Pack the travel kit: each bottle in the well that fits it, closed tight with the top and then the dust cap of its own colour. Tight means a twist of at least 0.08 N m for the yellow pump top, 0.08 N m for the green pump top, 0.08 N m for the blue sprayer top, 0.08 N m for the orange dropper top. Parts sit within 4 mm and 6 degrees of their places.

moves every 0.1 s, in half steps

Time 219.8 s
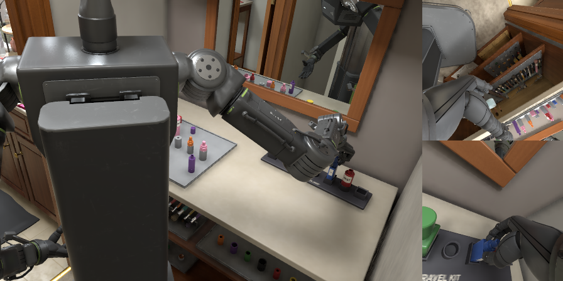C533 R622671495499600498583502555021t512521604i521554606m505555605r492534549l482533543e568612418 L420696426550478584478403487081t513510603i518411604m503410605r489410602l476412586e411624343

R500496500502370501500t500497500l501499504
R500494500504370499500r500499503
R501494503504368499500t501500500i499501499r500500502
R501494503504368499500r500500502l500500501
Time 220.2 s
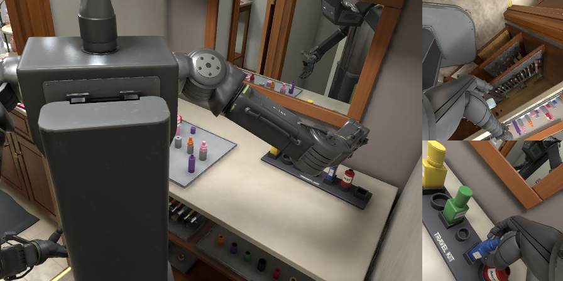C533 R622671495500600497526503597029t512518604i520560605m505560605r492533552l482532547e571608420 L420696426550478584478403487081t513510603i518411604m503410605r489410602l476412586e411624343

R498496506504374501500r500500502l500500502
R498492506506408502500
R496492505504448501500r500500502
Rl500500501
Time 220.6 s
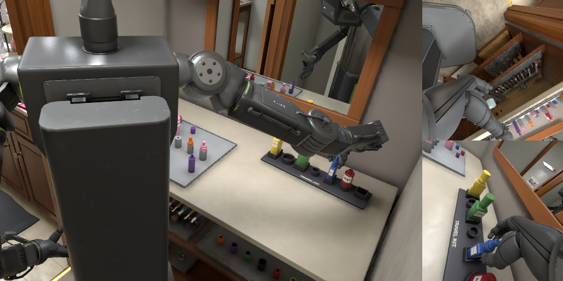C533 R623671496500600500469500595029t513519604i520560605m505560605r492533554l482532549e572607437 L420696426550478584478403487081t513510603i518411604m503410605r489410602l476412586e411624343

hold
hold
hold
Rt500504500i500497500m500496500
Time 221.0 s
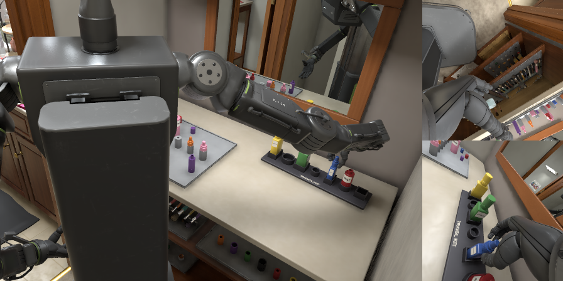C533 R622671495500600500467500594029t513519604i520560605m505560605r492533555l482532550e573606438 L420696426550478584478403487081t513510603i518411604m503410605r489410602l476412586e411624343

hold
Rt500504500i500497500m500496500
Rt500503500i500497500m500496500
Rt500503500i500497500m500496500
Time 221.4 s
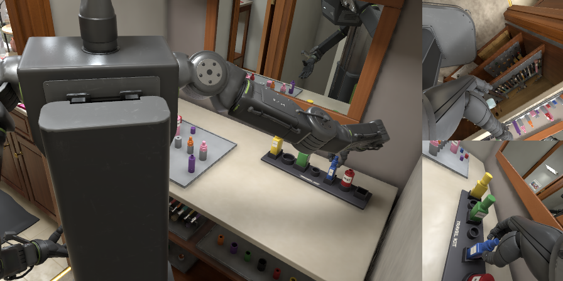C533 R622671496500600499467501594020t513523604i520556605m505555605r492533555l482532550e573606438 L420696426550478584478403487081t513510603i518411604m503410605r489410602l476412586e411624343

Rt500503500i500497500m500496500
Rt500501500i500497500m500496500
Rt499500500i500501500m501500500
Rt500506499i500499500m500498499r500501499
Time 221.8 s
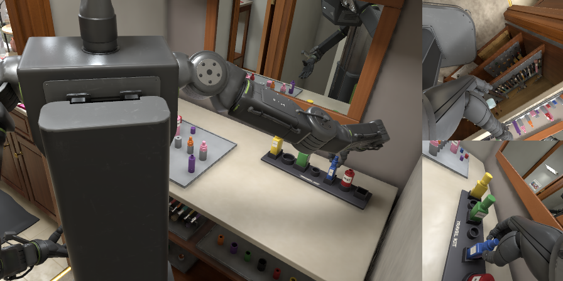C533 R622671495500600499467501594017t513523605i520554605m505552605r492533555l482532550e573606438 L420696426550478584478403487081t513510603i518411604m503410605r489410602l476412586e411624343

Rt501513496i499496499m500496498r500500498l501501498
Rt501514496i499494499m500494498r500500497
Rt501512496i499494498m500494497l501500498
R498500499500524500500t501512496i499492497m500493497r500500498l500500498
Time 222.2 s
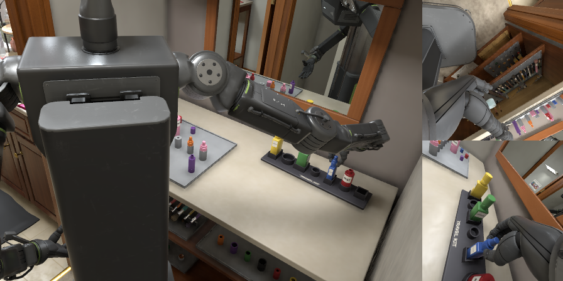C533 R622671495500600499467501594014t513526604i520555605m505552605r492534553l483533548e573606438 L420696426550478584478403487081t513510603i518411604m503410605r489410602l476412586e411624343

R498500499498564499500r500500498l500500498e497506415
R497498497498600499500t501513496i499493498r500500498l500500498
R495496494501620498500t502515495i499493498m499493497r500500498l500500498e495490383
R495496496503624499500t503515495r500500498
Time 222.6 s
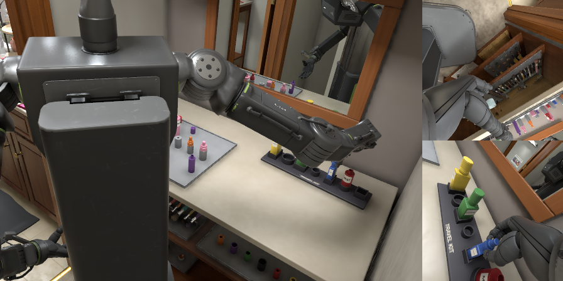C533 R623671495500600497511503599014t512526604i520553604m505551605r492533550l482533545e572606423 L420696426550478584478403487081t513510603i518411604m503410605r489410602l476412586e411624343

R494496500504622499500r500501498l500501498
R492496504504620499500e490510472
R494496505505624497500
R498496506503630497500
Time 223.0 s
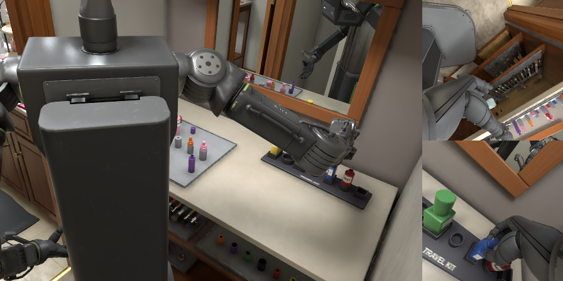C533 R622671495498600498571503571014t512526604i520554605m505551604r492534548l482534543e571607416 L420696426550478584478403487081t513510603i518411604m503410605r489410602l476412586e411624343

R501498504501636496500r500501499l500501499
R501496504499632496500e483548574
R499496504499596496500
R499496504499554496500
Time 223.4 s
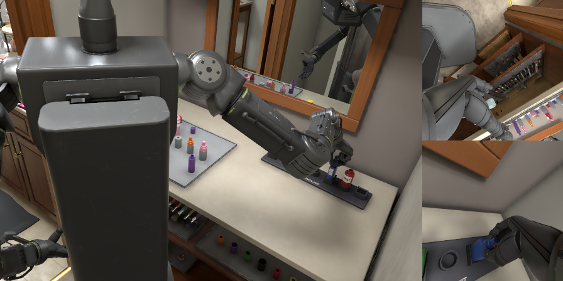C533 R622671495499600500600501508013t512526604i520554605m505550604r492535547l482535543e567615425 L420696426550478584478403487081t513510603i518411604m503410605r489410602l476412586e411624343

R499496502499522497500m500494498r499501499
R498498499
hold
hold
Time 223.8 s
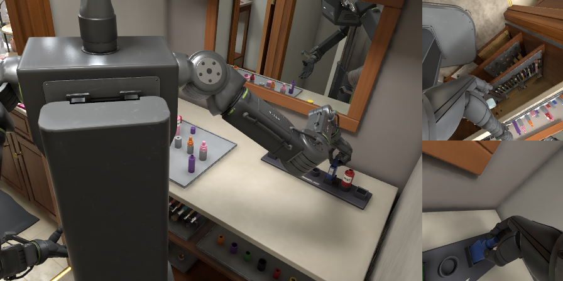C533 R622671495500600500600500498013t512527604i520554605m505550605r491536547l482535542e567616427 L420696426550478584478403487081t513510603i518411604m503410605r489410602l476412586e411624343

R498498499500492500500t502507498i499496499m500497499
R498498499500478500500t499500500i500499500m500499500
R498498499500444500500t500499500i500501500m500501500
R498498499499410502500t500499500i500502500m500502500
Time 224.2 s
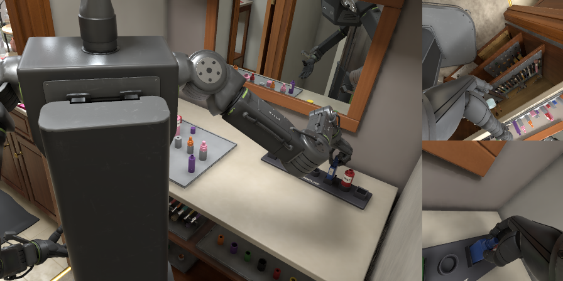C533 R623671495499600500600501505015t512525604i520555605m505551605r491536547l482535542e567615425 L420696426550478584478403487081t513510603i518411604m503410605r489410602l476412586e411624343

R496498499500384500500t500499500i500502500m500503500
R496498499500374500500t500498500i500503500m500503500e513464452
R498498499502372501500t500495500i500505500m500507500r500499503l501498502e509474471
R500496500503372499500i500503500l500498504
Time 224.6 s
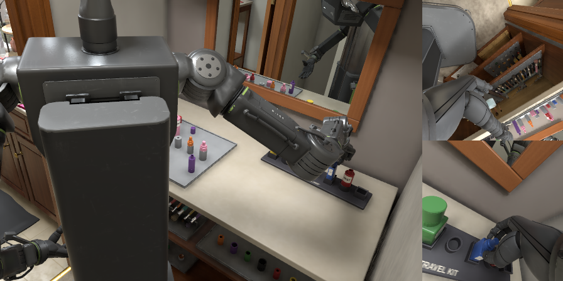C533 R622671495498600498573503569022t512522604i520559605m505555605r491535547l482534543e569610417 L420696426550478583478403487081t513510603i518411604m503410605r489410602l476412586e411624343

R502496501504372499500m500505500r500499506l500499503
R504494501504370499500t500498500r500500503l500500505
R501496504504370501500r500500502
R498496508504372501500r500500502
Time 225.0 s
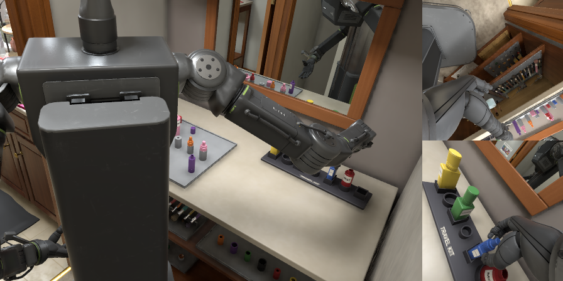C533 R623671494500600497509503600029t512519604i520560605m505560605r491535552l482533548e571609423 L420696425550478583478403487081t513510603i518411604m503410605r489410602l476412586e411624343

R496494507504404499500
R496492505504444499500r500500502
Rl501500501
hold
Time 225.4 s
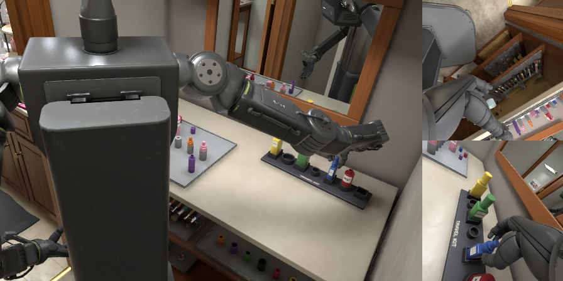C533 R622671496500600500467500595029t512519604i520560605m505560605r491535555l482533550e572607437 L420696426550478584478403487081t513510603i518411604m503410605r489410602l476412586e411624343

Rr500499501
hold
Rt500504500i500496500m501496500
hold
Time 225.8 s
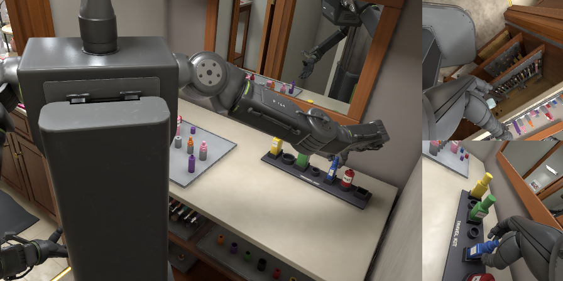C533 R622671495500600500467501594028t512519604i520559605m505559605r491534556l482533550e573607437 L420696426550478584478403487081t513510603i518411604m503410605r489410602l476412586e411624343

Ri500496500m500496500
Rt500503500i500496500m500496500
Ri500496500m500496500
Rt500503500i500496500m500496500
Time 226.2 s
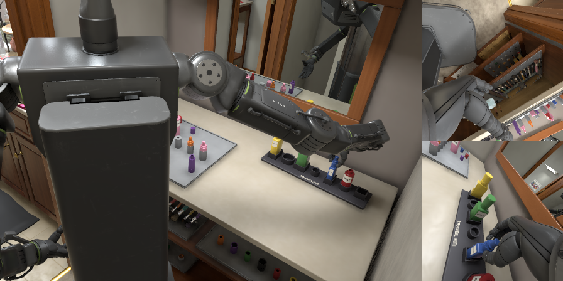C533 R622671495500600500467501594018t513523604i520554605m505554605r491534556l482533550e573607437 L420696426550478584478403487081t513510603i518411604m503410605r489410602l476412586e411624343

Rt500501500i500495500m500496500
Rt500498500i499500500m500498500
Rt501506499i499498499m500499499l500500499
Rt501513496i499496498m500497498r500500498l500500498
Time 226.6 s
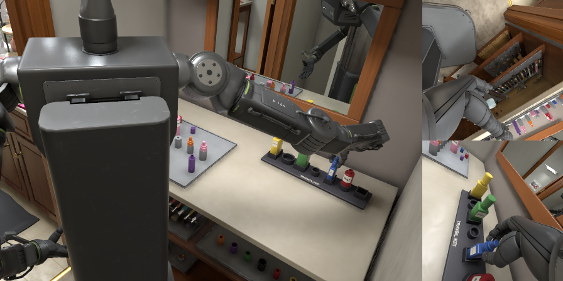C533 R622671495500600500467501594017t513522604i520552605m505552605r491534556l482533550e573607437 L420696426550478584478403487081t513510603i518411604m503410605r489410602l476412586e411624343

Rt502518495i499493498m499494498
Rt501515496m499494498r500500497l501500498
R497500501500520500500t501514496i499492498m500493497l501500498
R498500499498560499500i498491497r500500498e496508425
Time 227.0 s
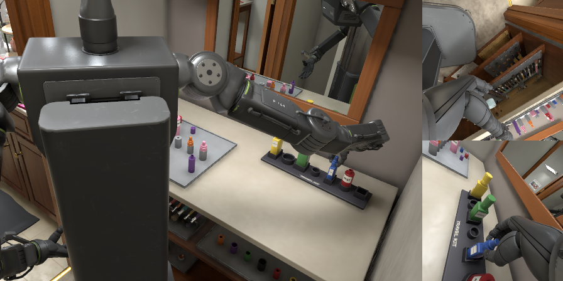C533 R622671495500600500467501595014t513526604i520553605m505552605r492534553l482533548e572607436 L420696426550478584478403487081t513510603i518411604m503410605r489410602l476412586e411624343

R499500497498598499500r500500498l500500498
R497498495500618500500r500500498l500500498
R497498497503624499500e495488410
R496498501504624499500i499493498r500500498l500500498
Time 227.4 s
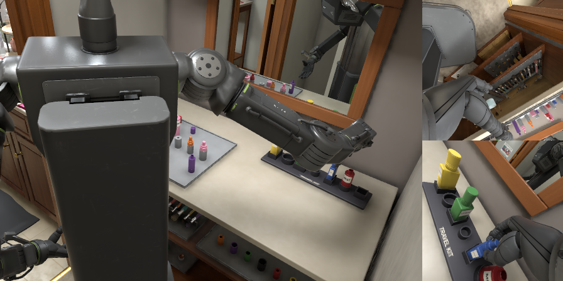C533 R623671495500600497526503596014t512525604i520552605m506552605r492533550l482533545e572606420 L420696425550478584478403487081t513510603i518411604m503410605r489410602l476412586e411624343

R494498505504624499500
R494498505505628497500
R497498503503632497500t503515495r500501499l500501499
R499498502501638496500
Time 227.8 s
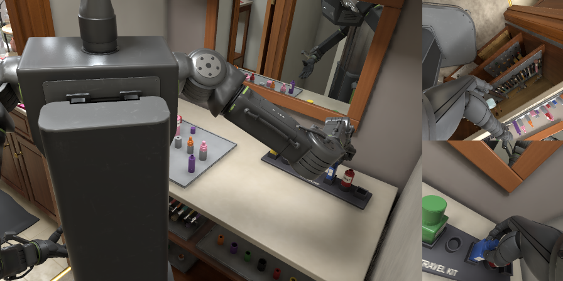C533 R622671495498600499582502557014t512525604i520552605m506552605r492533549l482534544e569611417 L420696426550478584478403487081t513510603i518411604m503410605r489410602l476412586e411624343

R501498503499632496500
R499496502499596496500
R499496502499554497500m499493497r500501499l500501499
R497498501499522497500
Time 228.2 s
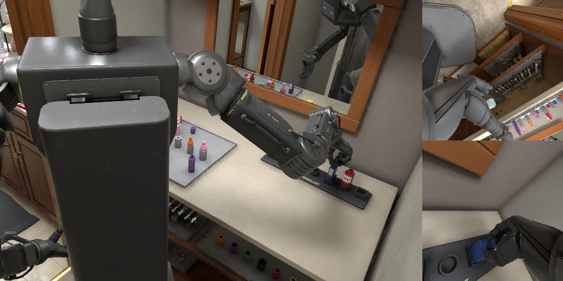C533 R623671495499600501600501501014t512525604i520552605m506552605r492534548l482535543e566618426 L420696426550478584478403488081t513510603i518411604m503410605r489410602l476412586e411624343

R498498499
hold
Ri499492497r499501499
R497498501500496500500t501507498i499496499m500496499r500501500
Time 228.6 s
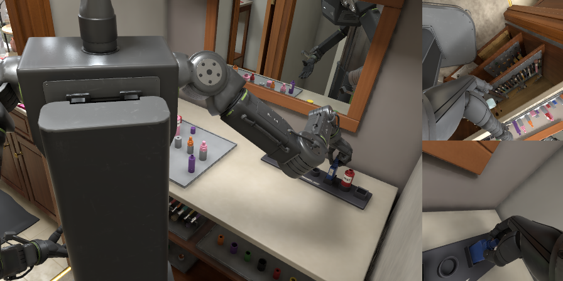C533 R623671495500600500600500498014t512526604i520552605m505552605r492535547l482535542e566618427 L420696426550478584478403487081t513510603i518411604m503410605r489410602l476412586e411624343

R498498499500488500500t499500500i499500500m500499500r500499500
R498498499499462502500t500499500i500501500m500501500r500499500e507484471
R496500499499426502500t500499500i500502500m500502500
R496500499500396500500t500499500i500502500m500503500
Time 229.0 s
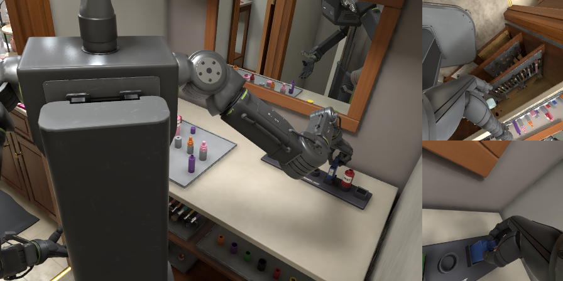C533 R622671495499600500599501516018t512523604i520554605m505553605r492535547l482535542e567616424 L420696426550478584478403487081t513510603i518411604m503410605r489410602l476412586e411624343

R497500497500378500500t500498500i500503500m500503500
R498498499502372501500t500495500i500505500m500506500r500500503l501498502e519454460
R500496500502372501500t500496500i500505500r500499503l501498504
R502494501504372499500r500499506l500499503
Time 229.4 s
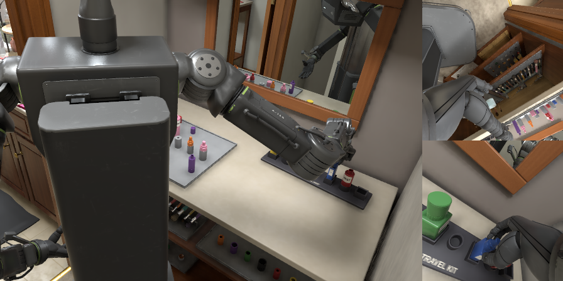C533 R622672495498600497566503575027t512519604i520559605m505559605r492534549l482533544e570609417 L420696425550478583478403487081t513510603i518411604m503410605r489410602l476412586e411624343

R502494501504372499500l500499505
R501494503504370499500
R498496506504368501500r500500502
R496494505506386502500
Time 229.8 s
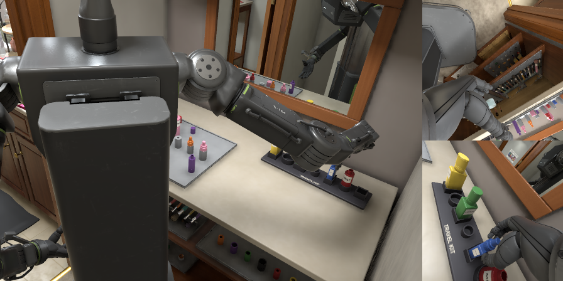C533 R623672494500600497509503600029t512519604i520561605m505560605r492533554l482532549e572608426 L420696426550478584478403487081t513510603i518411604m503410605r489410602l476412586e411624343

R496492505506424500500r500500501l500500501
Rr500500501
R496494499500488500500
hold
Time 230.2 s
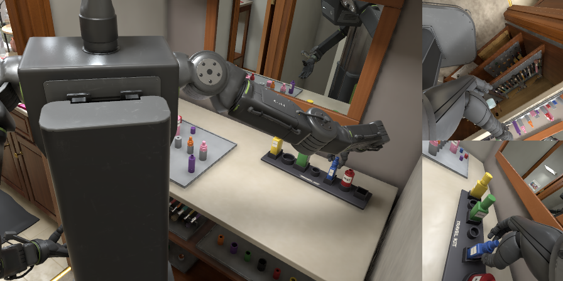C533 R622671495500600500468500595029t512519604i520561605m505560605r492533555l482532550e573606437 L420696426550478584478403487081t513510603i518411604m503410605r489410602l476412586e411624343

hold
hold
hold
Rt501501500i500497500m500499500
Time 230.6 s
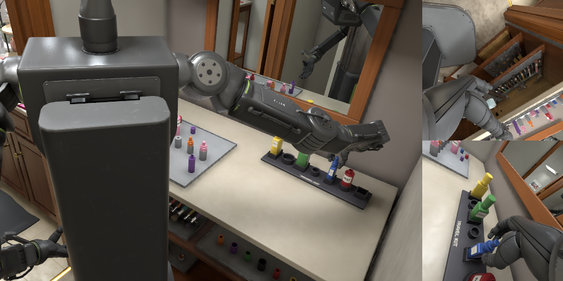C533 R622671495500600499467500594029t512519604i520561605m505560605r492533555l482532550e573606437 L420696426550478584478403487081t513510603i518411604m503410605r489410602l476412586e411624343

Rt501504500i500494500m500496500
hold
Rt500504500i500494499m500496500
Rt500503500i500494499m500496500
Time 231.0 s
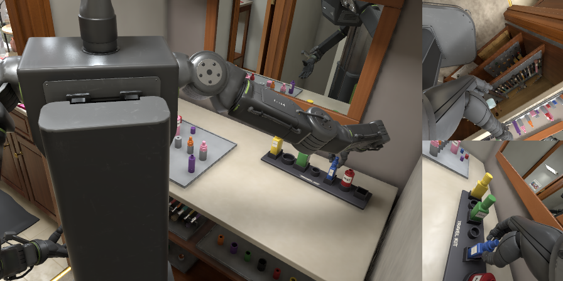C533 R622671495500600499467500594020t513522604i520554605m505556605r492533555l482532550e573606437 L420696426550478584478403487081t513510603i518411604m503410605r489410602l476412586e411624343

Rt500503500i500495500m500496500
R497498501500506500500t500499500i500501500m500496500
R497500501498542499500m500495500e499506443
R498500499498584499500t500507499i499496499m500498499
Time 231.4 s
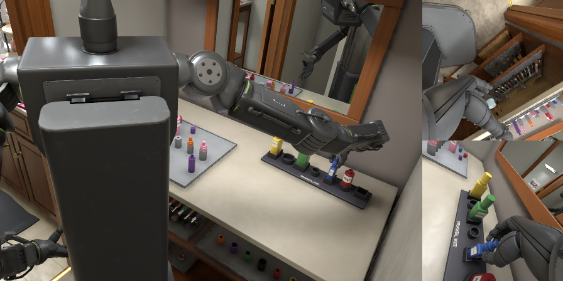C533 R623671495500600499472501596019t513521604i520553605m505552605r492533555l482532550e573607435 L420696426550478584478403487081t513510603i518411604m503410605r489410602l476412586e411624343

R499498497499614497500t501516496i499492498m500496498r500500498l501501498
R497496497503624499500t502522493i498489497m500494496e497484398
R494496498505622497500m500492496r500500497l501500498
R493496502504618499500t504519493i498488496m500490496l500500498
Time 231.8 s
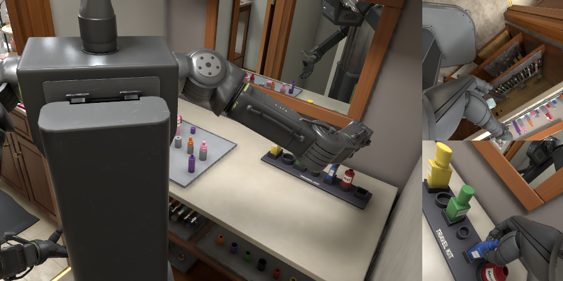C533 R623671494499600497536503593014t511526604i520552605m505552605r492533553l483533548e572605419 L420696425550478584478403487081t513510603i518411604m503410605r489410602l476412586e411624343

R494496505505614497500r500500498l500500498
R496496505505596497500r500500498l500500498
R501496504504576495500t504519493r500500498l500500498
R501496503501560496500
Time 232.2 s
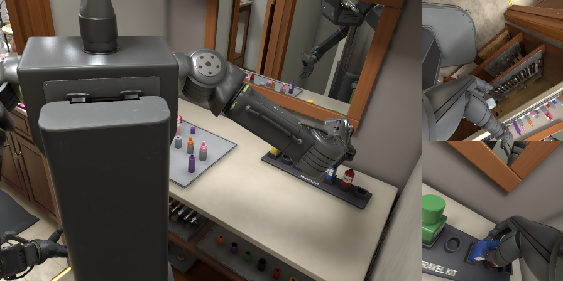C533 R622671495499600500580501560014t512525604i521551605m506552605r492533551l482533546e570608416 L420696426550478584478403487081t513510603i518411604m503410605r489410602l476412586e411624343

R499498502501554498500r500500498l500501498
R497498501500550500500
R497500501500550500500t504516495i498490497m499492497r500501498
R497500501498550499500t504513496i498491497m499494497l500501499
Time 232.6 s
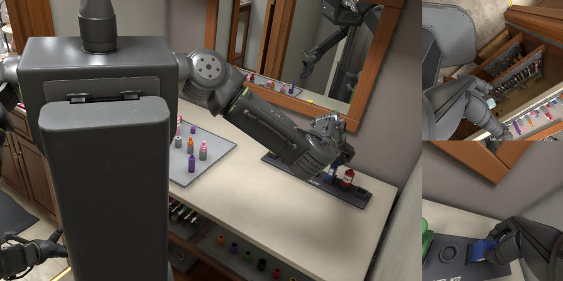C533 R623671495499600501594501534014t512525604i521551605m506551605r492534548l482534544e568612420 L420696426550478584478403487081t513510603i518411604m503410605r489410602l476412586e411624343

R497500501498550499500
R496498501498548499500r500501499
R496498501500546500500
R496498501500534500500
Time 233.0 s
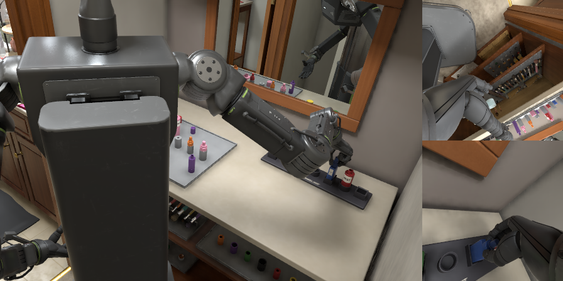C533 R622671495499600500600501507014t513525604i521552605m505551605r492535547l482535543e567615425 L420696426550478584478403487081t513510603i518411604m503410605r489410602l476412586e411624343

hold
Rr499501500
R498498499
Rt504516495i498490496m500493497
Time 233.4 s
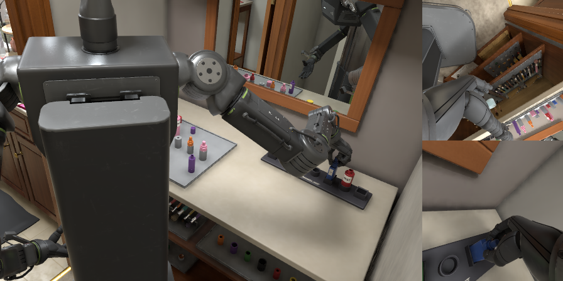C533 R622671495499600500600501498014t512525604i521551605m505551605r491535547l482535543e567616427 L420696426550478584478403487081t513510603i518411604m503410605r489410602l476412586e411624343

Rt504518494i497489496m500492497
R498498499500496500500t502509498i499494499m500496499
R497498501500488500500t500499500i500500501m499500500
R497498501500462500500i500501500m500501500e507484473
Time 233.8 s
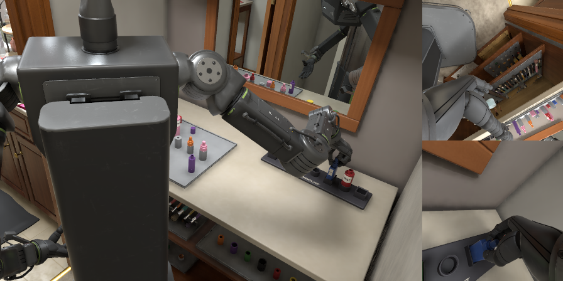C533 R622671495499600500600501500015t512524604i521552606m505552605r491536547l482535543e567616426 L420696426550478584478403487081t513510603i518411604m503410605r489410602l476412586e411624343

R497498501500424500500t500499500i500502500m500502500
R498498499500390500500t500499499i500502499m500502499
R498498499500372500500t500498500i500503500m500503500e514460444
R498498499502366501500t500494500i500507499m500506500r500500501l500500501
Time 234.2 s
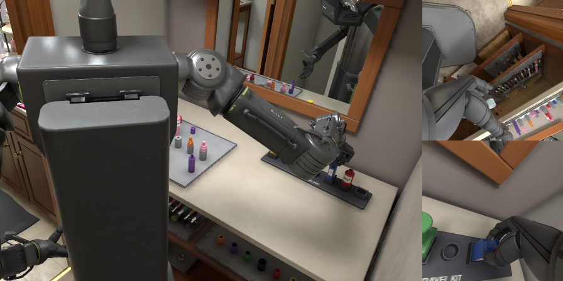C533 R622672495498600499591502540019t512522604i521554606m505554605r491536547l482535543e569611418 L420696426550478584478403487081t513510603i518411604m503410605r489410602l476412586e411624343

R500498500503370499500t500496500r500498505l501498505
R502496501503374499500i499506499m500504500r500499504l500499503
R506496502503374499500i499503500l501498503
R503494505504384499500i499500501r500500502l501499502
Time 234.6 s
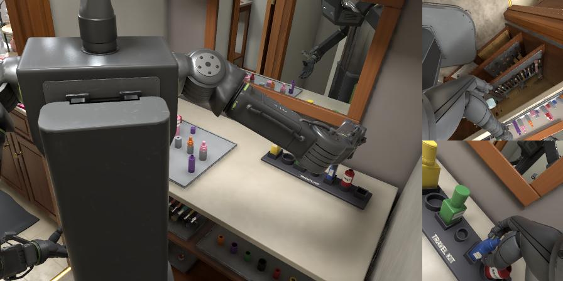C533 R622672494499600497533503594030t512518604i520562605m505560605r491534551l482533547e572605419 L420696426550478583478403487081t513510603i518411604m503410605r489410602l476412586e411624343

R498494506506416500500l501499502
Ri500498500r500500502
Rr500500502l500500501
Rl500500501
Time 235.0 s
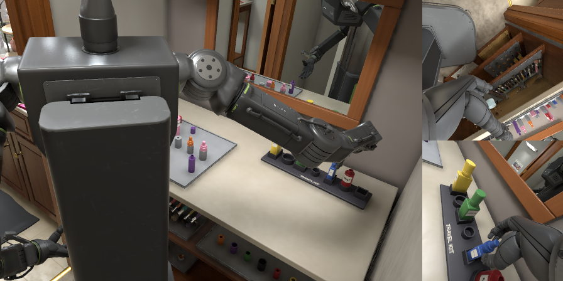C533 R623671495500600499497501600029t512518604i520560605m505560605r491534554l482532549e572607426 L420696426550478584478403487081t513510603i518411604m503410605r489410602l476412586e411624343

hold
Ri500499500r500500501
Rt500504500i500495500m500496500
hold
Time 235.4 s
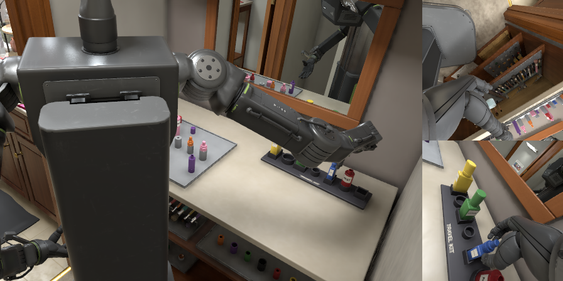C533 R622671495500600499497501600027t512519604i520558605m505559605r491534555l482532550e572607426 L420696426550478584478403487081t513510603i518411604m503410605r489410602l476412586e411624343

Ri500495500m500496500
Rt500503500i500495500m500496500
Ri500495500m500496500
Rt500503500i500495500m500496500
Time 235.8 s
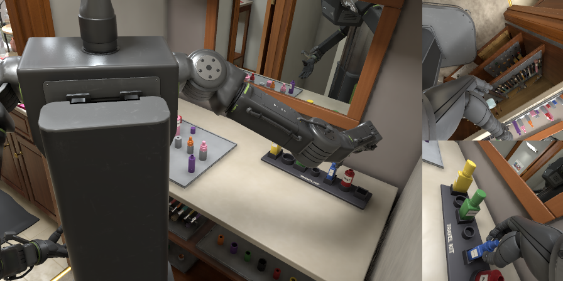C533 R622671495500600499497501600019t512522604i520553605m505554605r491534555l482532550e572607426 L420696426550478584478403487081t513510603i518411604m503410605r489410602l476412586e411624343

Rt500498500i500500499m500496500
Ri500501499m500496500
R498498499500510500500t501501500i500498500m501500500
R498498499500526500500t501510498i499494499m500497498r500500499l500501500
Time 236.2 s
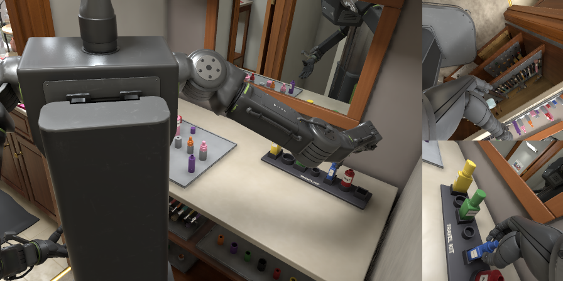C533 R623671495500600499498501600018t512521604i520552605m505551605r491534555l482532550e572607426 L420696426550478584478403487081t513510603i518411604m503410605r489410602l476412586e411624343

R498498499500538500500t501515497i499492498m500495497r500500497l501500498
R498498499500546500500l501500498
R498498499500546500500t502514496i499492497m499494497l501500498
R496498499500548500500m499493497r500500498l501500498e498494472
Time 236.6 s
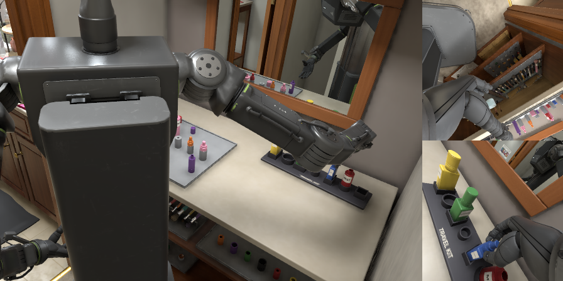C533 R623671495500600499521501598014t510524604i520550605m506551605r491534553l483533548e572606420 L420696426550478584478403487081t513510603i518411604m503410605r489410602l476412586e411624343

R496498501501548498500t504514496r500500498l500500498
R496498501500548500500t505514496r500500498l500500498
R497498501500548500500
R496498501500548500500t507513496i498493498r500500498l500501498
